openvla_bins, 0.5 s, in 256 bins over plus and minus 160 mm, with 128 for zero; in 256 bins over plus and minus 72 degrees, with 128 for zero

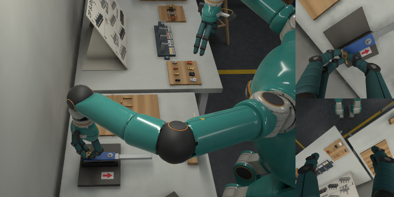R 209 -208 1276, -3 72 69, -47 60 -65, 126, tips 0 -75 146, 12 74 147, -12 74 147. L -185 168 1115, -3 72 69, 86 37 -34, 8, tips 0 15 145, 12 -15 146, -12 -5 146. Camera 971, 3 -72 -69

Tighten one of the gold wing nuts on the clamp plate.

128 128 128 128 128 128 255 128 128 128 128 128 128 128 128 128 128 128 128 128 128 128 94 128 141 128 128 116 129 128 107 129
